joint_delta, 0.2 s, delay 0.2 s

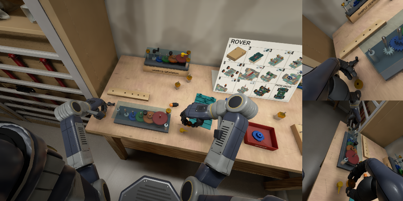R joints -47 22 57 104 19 -109 -74, 409 -94 107, 0 -1 -100, 29 96 -1, 17, tips 15 32 124, 23 64 125, 6 64 125, -11 43 55, -22 42 51. L joints 92 -2 -56 104 21 -73 -38, 412 346 33, 0 0 -100, -100 1 0, 34, tips 15 -23 125, 24 -71 125, 6 -72 126, -10 -40 66, -21 -39 60. Torso joints 654. Base. Head 12 55. Camera 103 16 684, 56 12 -82, 21 -98 0

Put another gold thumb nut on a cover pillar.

R512554445441485445420485t501518494i499491497m500489495r500500500l500500500 L500500500500500500500501t500500500i500500500m500500500l500500500 E500500
